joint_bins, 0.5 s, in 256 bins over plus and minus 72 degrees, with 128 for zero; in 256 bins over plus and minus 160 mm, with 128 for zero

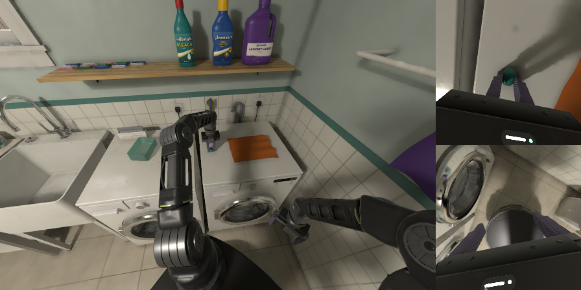R joints -35 36 -17 126 -19 27 44, 391 -65 805, 0 0 -100, -9 -100 0, 110. L joints 37 45 15 64 -31 66 30, 564 501 863, 1 0 -100, 72 -70 0, 25. Torso joints 550. Camera 39 51 1563, 58 43 -69, 60 -80 0

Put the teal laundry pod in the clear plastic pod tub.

128 128 128 128 128 128 128 255 124 117 127 130 129 134 133 48 128
